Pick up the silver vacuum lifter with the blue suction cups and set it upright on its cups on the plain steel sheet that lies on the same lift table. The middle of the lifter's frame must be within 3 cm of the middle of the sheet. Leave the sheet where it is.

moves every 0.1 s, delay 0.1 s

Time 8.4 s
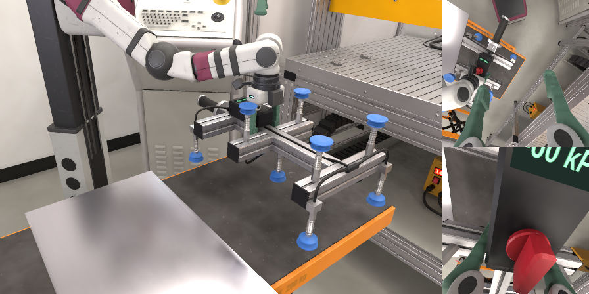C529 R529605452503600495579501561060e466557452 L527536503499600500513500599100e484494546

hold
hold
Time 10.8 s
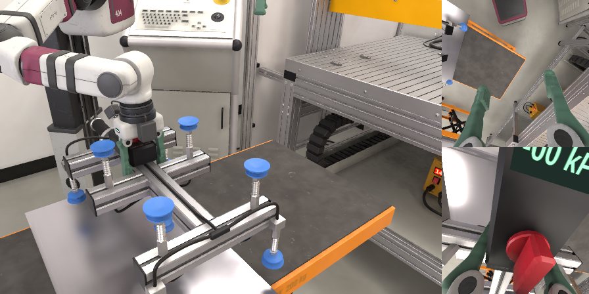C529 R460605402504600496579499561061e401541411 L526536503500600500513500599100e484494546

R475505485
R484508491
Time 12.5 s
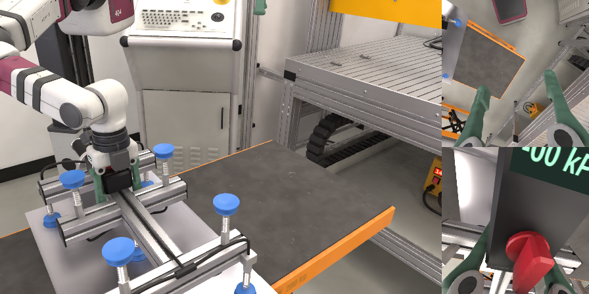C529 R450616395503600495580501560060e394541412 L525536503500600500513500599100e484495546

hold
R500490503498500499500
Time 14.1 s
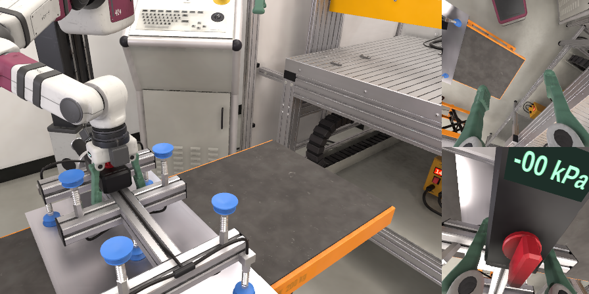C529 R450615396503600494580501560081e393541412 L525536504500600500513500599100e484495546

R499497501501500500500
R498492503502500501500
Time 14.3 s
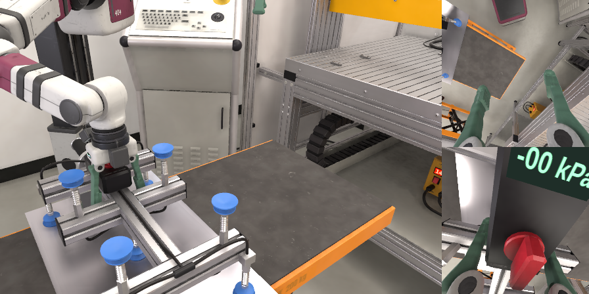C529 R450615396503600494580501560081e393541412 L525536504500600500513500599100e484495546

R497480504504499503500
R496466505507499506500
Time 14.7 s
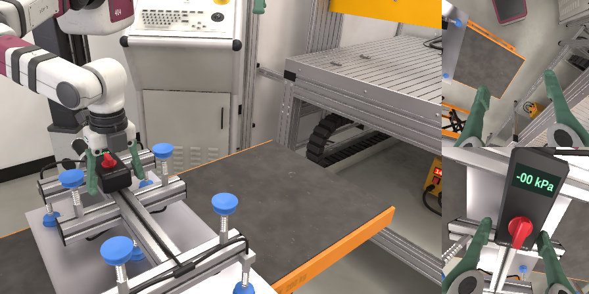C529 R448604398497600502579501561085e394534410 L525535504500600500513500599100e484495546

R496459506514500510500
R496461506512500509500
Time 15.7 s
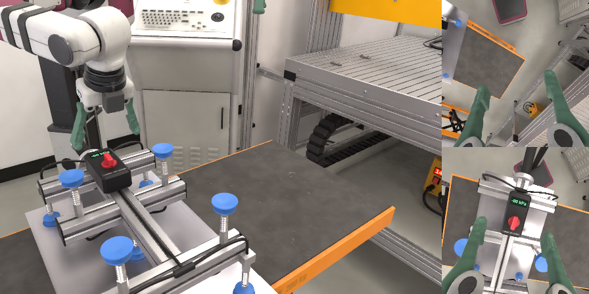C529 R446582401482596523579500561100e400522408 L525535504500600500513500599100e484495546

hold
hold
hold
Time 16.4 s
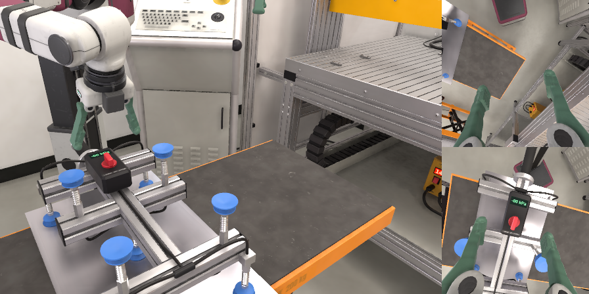C529 R446582401482596523579500561100e400522408 L525535504500600500513500599100e484495546

hold
hold
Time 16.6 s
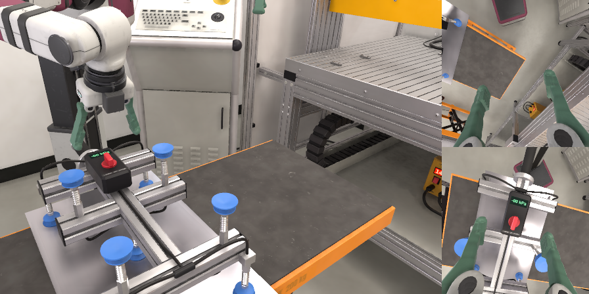C529 R446582401482596523579500561100e400522408 L525535504500600500513500599100e484495546

hold
hold
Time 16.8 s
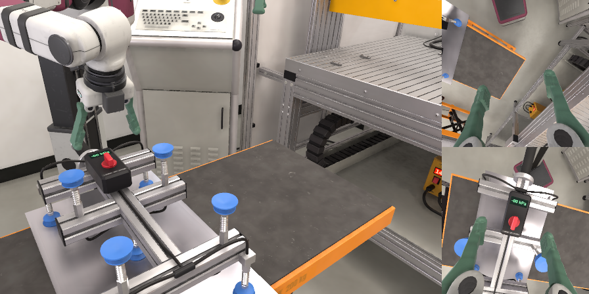C529 R446582401482596523579500561100e400522408 L525535504500600500513500599100e484495546

done
